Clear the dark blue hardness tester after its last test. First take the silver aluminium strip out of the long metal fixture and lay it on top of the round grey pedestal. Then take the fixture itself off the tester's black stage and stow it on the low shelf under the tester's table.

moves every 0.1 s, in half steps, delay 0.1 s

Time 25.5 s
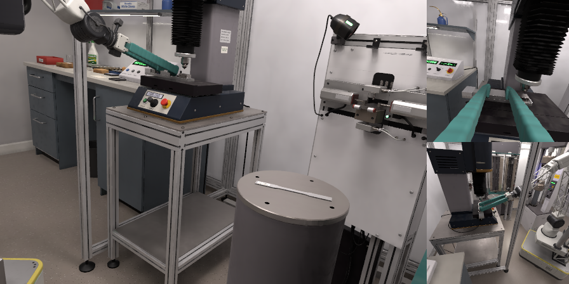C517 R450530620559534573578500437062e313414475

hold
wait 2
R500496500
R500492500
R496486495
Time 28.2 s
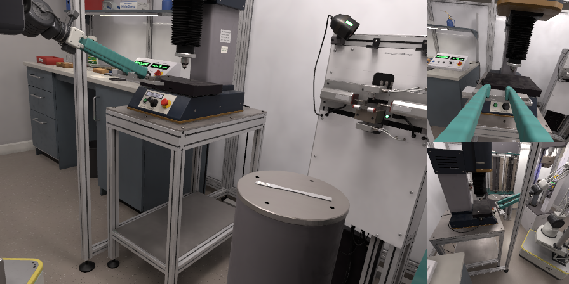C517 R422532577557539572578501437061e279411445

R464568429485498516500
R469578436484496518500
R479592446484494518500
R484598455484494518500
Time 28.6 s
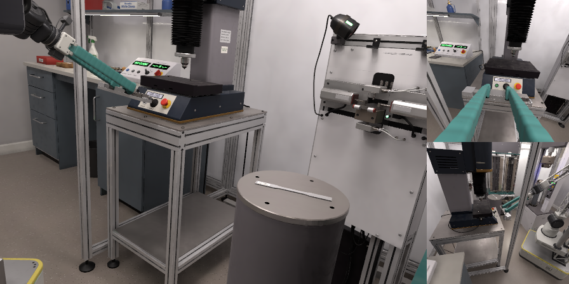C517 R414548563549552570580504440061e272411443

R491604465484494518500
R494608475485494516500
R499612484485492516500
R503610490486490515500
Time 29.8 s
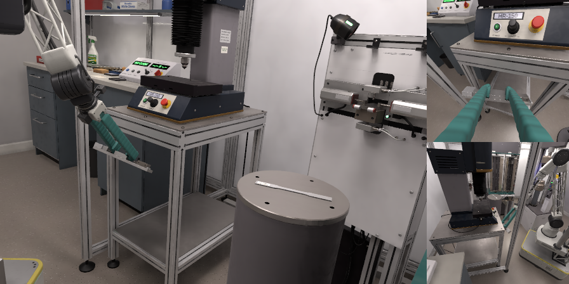C517 R417615558520573566590514458061e341420470

R518582516503492500500
R519580517504492498500
R521578519507492498500
R520578520508492496500
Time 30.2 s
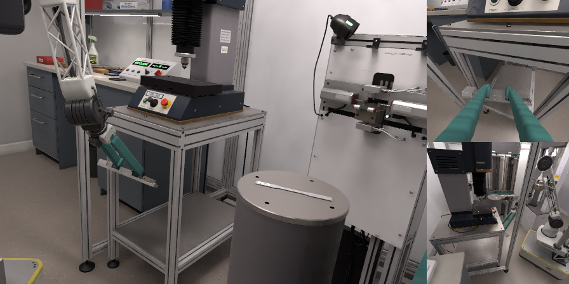C517 R421633562516570569592514464061e369433478

R520574520509494495500
R520570520509494495500
R521568522509494495500
R521568522511494496500
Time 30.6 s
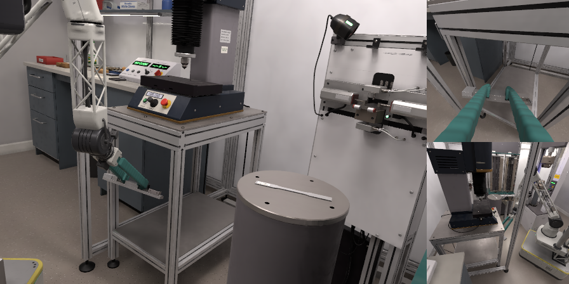C517 R426649567516564575595512470061e395451484

R521568522512494494500
R523566523513496493500
R522564524512496491500
R523566526512496491500
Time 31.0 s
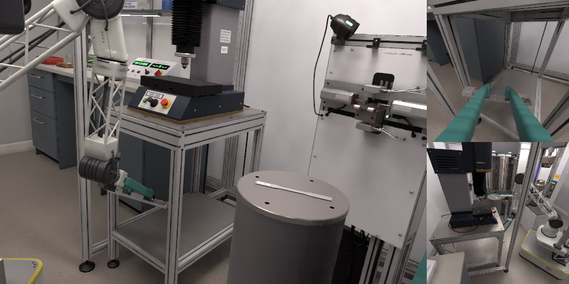C517 R431664572516556581596509475061e418473488

R523566526513496493500
R525566527513498493500
R525568530513498493500
R527570531513500493500
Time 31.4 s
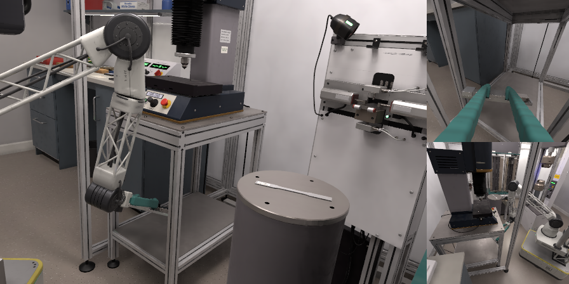C517 R436679578517547586597505478061e435499491

R528572532515500491500
R530578536515502491500
R532584540512504491500
R534588544509506495500
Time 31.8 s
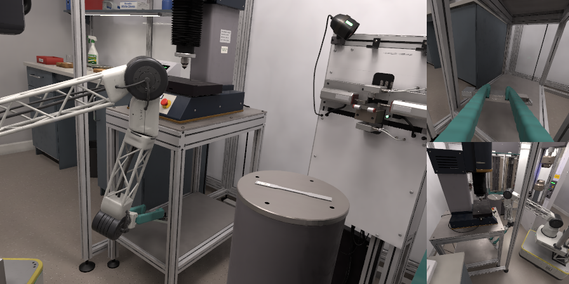C517 R442696585519537591598501479061e448528496

R533584543505506496500
R528574539501506498500
R523562533498508499500
R516546525497508500500
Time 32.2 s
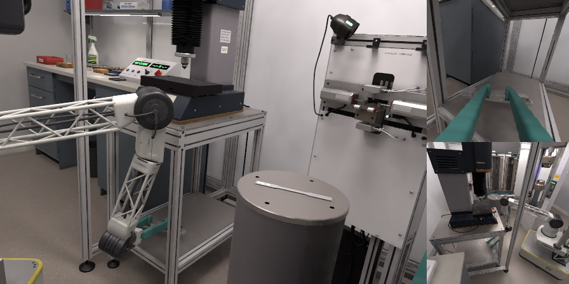C517 R449714594523532592597499475061e452553505

R510532520498506503500
R506518512498504503500
R504508508
R502500504
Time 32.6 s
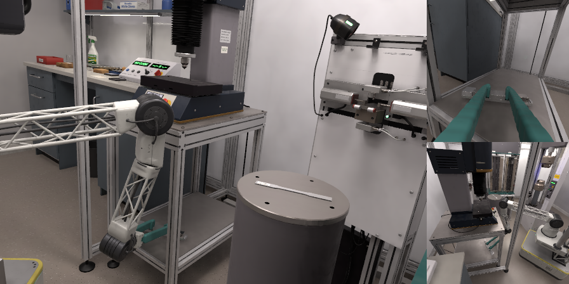C517 R451721598527534590596500472061e451560513

hold
hold
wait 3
R500500500
R500504500
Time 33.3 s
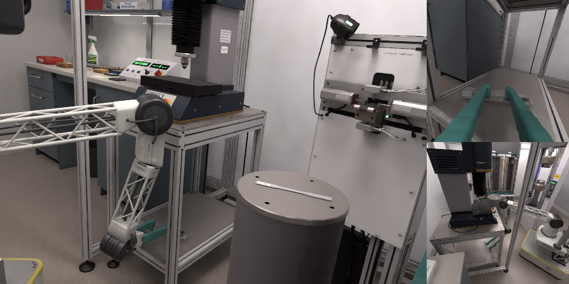C517 R451721598527534590596500472061e451560513

R500506500
R500506497
R500498500
hold
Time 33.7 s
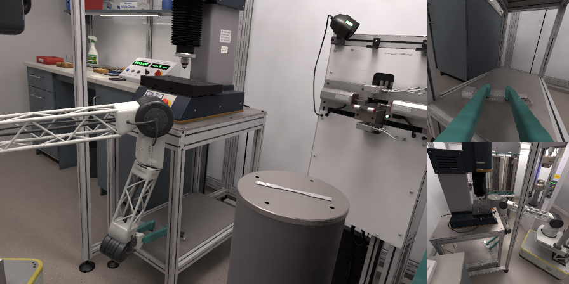C517 R451722598527534590596500472061e451562513

hold
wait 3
R498496499502500501515
R500498500500500500509
hold
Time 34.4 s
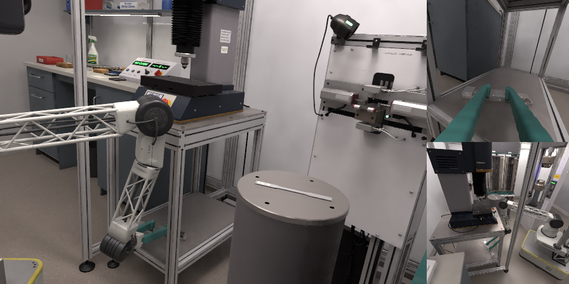C517 R451722598527534590596500472061e451561513

hold
hold
hold
hold
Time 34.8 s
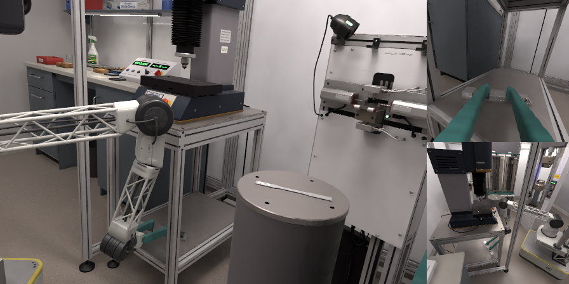C517 R451722598527534590596500472070e451560514

R497498490
R493494479
R488486460
R481480440499500502500
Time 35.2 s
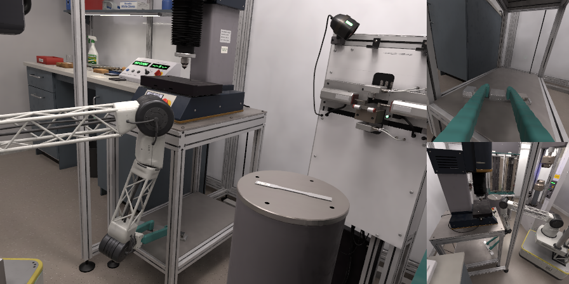C517 R451721596527534590596500471070e452560512

R477472419496500502500
R473466408496500502500
R472464412496498502500
R478468427493498502500
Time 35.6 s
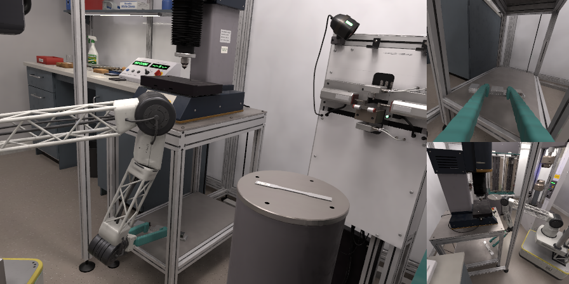C517 R446716580528537589595500470070e455555497

R484476449
R490484470496498502500
R495492484
hold
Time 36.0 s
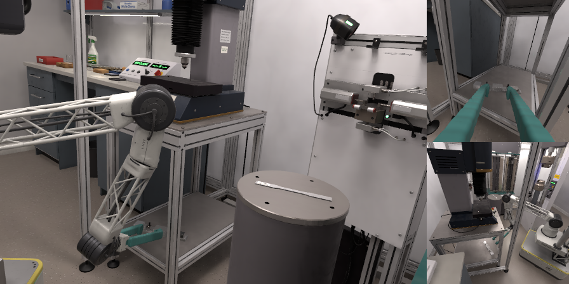C517 R442711568527540587595500470070e457547485

hold
hold
hold
hold
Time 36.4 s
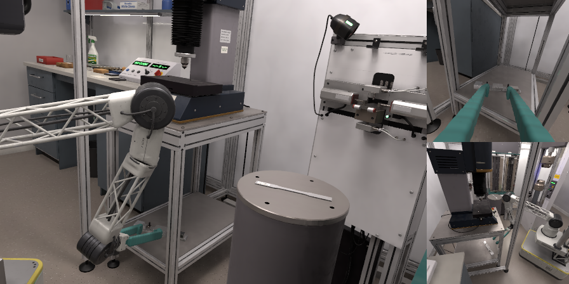C517 R442710568527540587596500471070e457546484

hold
hold
hold
hold
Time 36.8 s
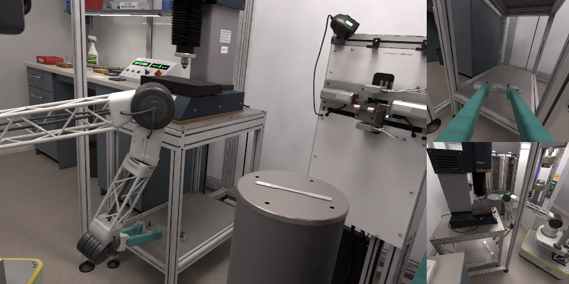C517 R442710568527540587596500471070e457546484

hold
hold
hold
hold
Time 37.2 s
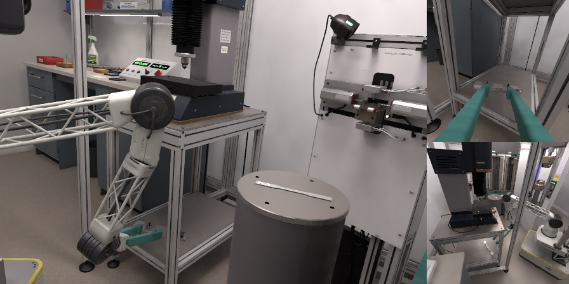C517 R442710568527540587596500471070e457546484

done
